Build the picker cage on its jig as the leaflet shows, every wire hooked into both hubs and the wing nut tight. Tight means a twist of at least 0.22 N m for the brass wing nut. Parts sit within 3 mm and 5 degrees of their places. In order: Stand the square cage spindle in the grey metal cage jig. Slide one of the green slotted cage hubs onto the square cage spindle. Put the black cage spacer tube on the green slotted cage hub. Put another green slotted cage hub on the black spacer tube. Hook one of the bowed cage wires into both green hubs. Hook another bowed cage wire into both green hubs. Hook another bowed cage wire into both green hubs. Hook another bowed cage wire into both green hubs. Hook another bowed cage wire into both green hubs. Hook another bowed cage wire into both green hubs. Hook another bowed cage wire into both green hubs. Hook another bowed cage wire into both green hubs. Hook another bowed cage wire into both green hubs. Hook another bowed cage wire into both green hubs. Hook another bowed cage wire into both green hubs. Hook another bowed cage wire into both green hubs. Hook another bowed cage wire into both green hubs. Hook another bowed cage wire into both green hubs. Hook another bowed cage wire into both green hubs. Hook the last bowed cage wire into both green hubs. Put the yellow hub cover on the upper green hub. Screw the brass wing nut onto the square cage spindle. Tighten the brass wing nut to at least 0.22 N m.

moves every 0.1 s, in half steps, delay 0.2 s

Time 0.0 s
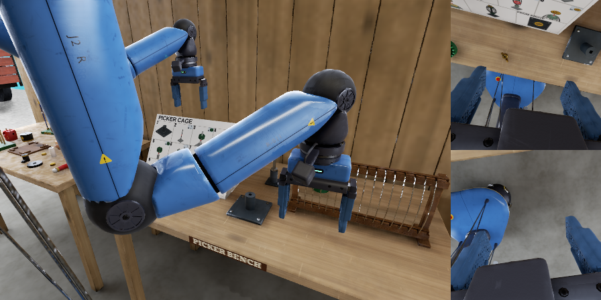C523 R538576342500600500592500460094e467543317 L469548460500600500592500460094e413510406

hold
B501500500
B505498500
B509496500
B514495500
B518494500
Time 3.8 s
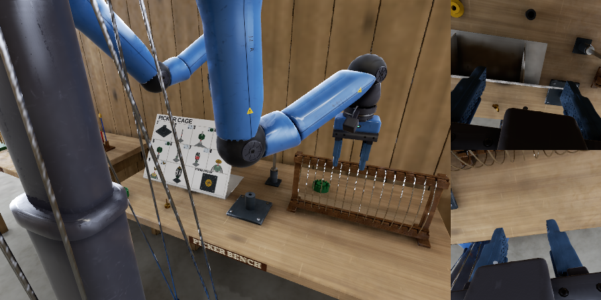C523 R577573393503600506591500459050e507543361 L495549505506600507587498451094e445520447

R479476548513502494500 L402506504513520490500
R475476551513502494500 L399506505513520490500
R476478555510502496500 L399508505514520491500
R475480557510502497500 L400510503514520491500
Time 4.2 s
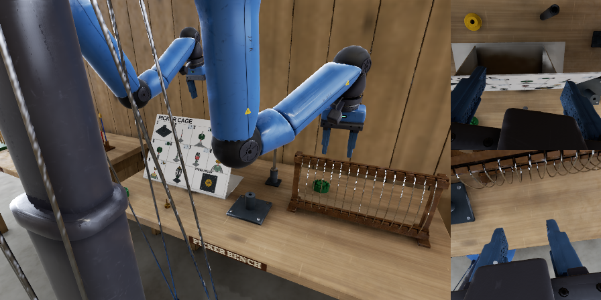C523 R573568403507599515590500457050e504543360 L473550506516598515578497438094e429531439

R477484558510502497500 L401516499513520490500
R478486556508502497500 L402524493511520489500
R478488556 L404532487511518489500
R478488556503500499500 L405538484511516489500
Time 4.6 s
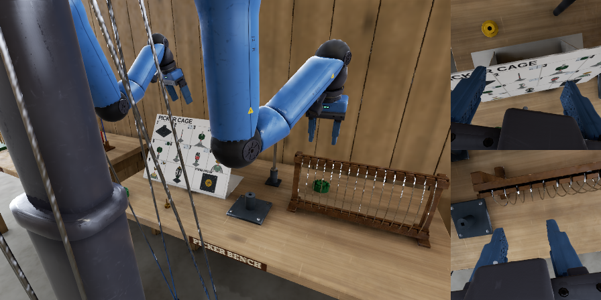C523 R567564416510597521590500456050e504543360 L451553506527594522567498426094e415538430

R478490556504500500500 L409542481511516489500
R477492558 L415544477509516488500
R477494558503500499500 L421548473508514490500
R479496558 L426554470508512490500
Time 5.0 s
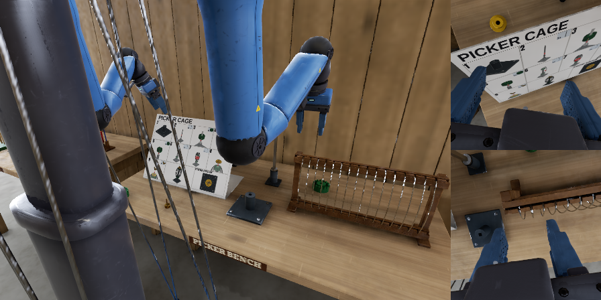C523 R562562428511597523589500455050e507543363 L430562503539589525556498417094e406542416

R477494558503500499500 L427558467506512490500
R475492557 L427560462506512490500
R475494557 L428562460506512491500
R477494558502500501500 L429564461506512491500
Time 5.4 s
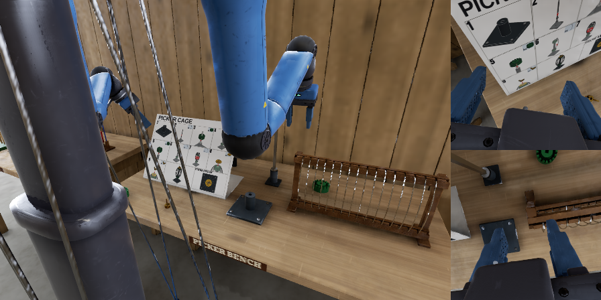C523 R557560441513596524589500455050e510542368 L413574495549583525548499412094e404543406

R477494558504500500500 L431566462504512491500
R476494555 L435566459504510491500
R476494555503500499500 L443566454506508491500
R477492558 L452570447506508491500
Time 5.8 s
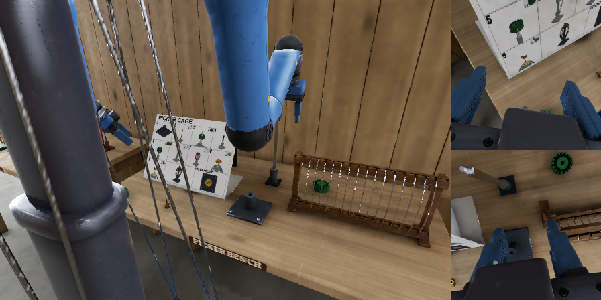C523 R552559454513596526589500455050e512541375 L397589487558578524539499408094e404543404

R481498553 L461572441503506493500
R486502551 L471570439503504493500
R491506544503500499500 L480566436503502493500
R495508539 L488562437502502494500
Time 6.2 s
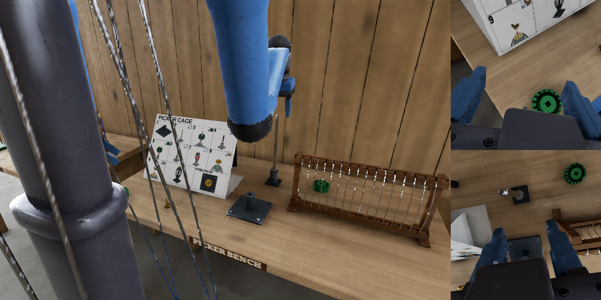C523 R547559466514595526589500455050e513539383 L387605474565572524535500406094e403543404

R499508530 L494552446501502496500
R503506525 L496542457500500496500
R504506517 L497530471499500497500
R502504512 L499518482
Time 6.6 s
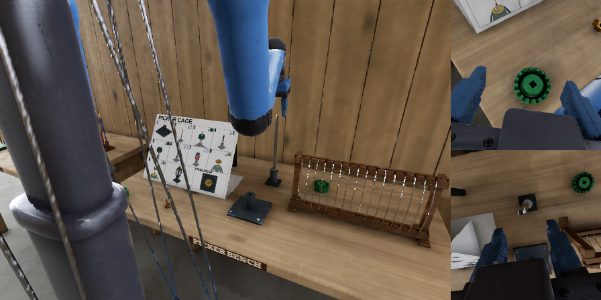C523 R546560474514595527589500455050e514537389 L385617462569568525534500406094e402543404

L501508492500500500500
hold
hold
R500500500
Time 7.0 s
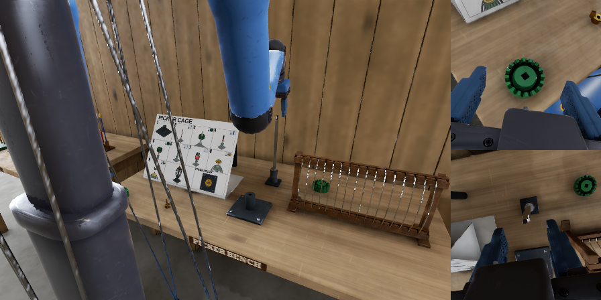C523 R546561477514595527589500455050e514537391 L385621458570567525534500406094e402543404

R502502501500500500476 L500500500500500500488
R501508503 L504508501
R502518505 L510516502
R505530509 L514522501
R506536511 L514526501
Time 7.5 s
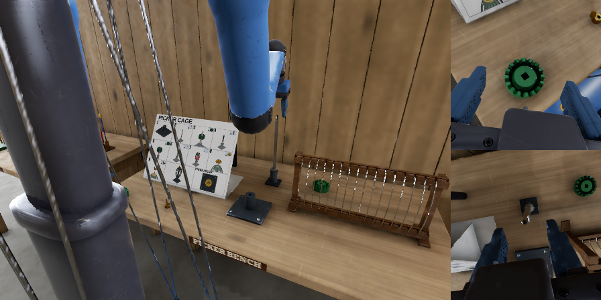C523 R547562477514595527589500455050e514537391 L385622458570567525534500406094e401543405

R506538511 L516528504
R506538511 L515528506
R506538511 L515528506
R506536511 L516526504
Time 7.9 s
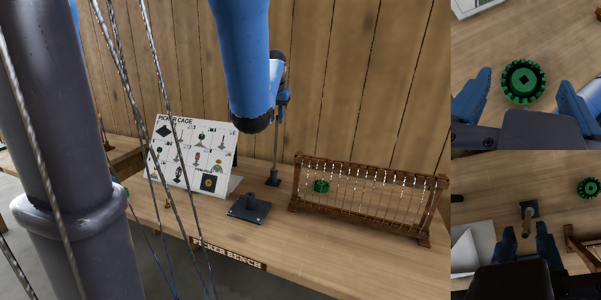C523 R548570479514595527589500455026e514537391 L389627459570567525534500406082e400543406

R506528507 L514522503499500502500
R503520503 L510518502
R500510500
hold
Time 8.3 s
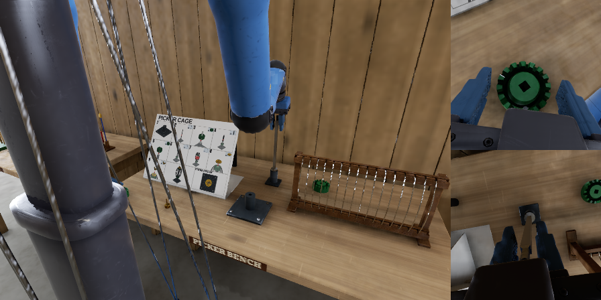C523 R549578482514595527589500455026e515536391 L392633460570567525534500406082e399542407

hold
L500500500
R500500500500498500474 L500500500500500500460
R501500503 L501500503500500500460
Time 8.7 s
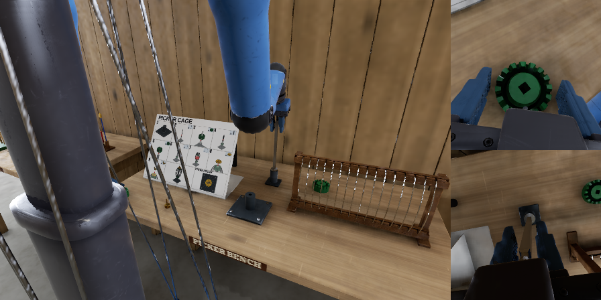C523 R549579482514595527589500455026e515536391 L393634460570567525534500406082e398542407

R501498503 L502500505501498498460
R499498502 L500498504501498498460
L499498502500500500460
L500500500500500500490
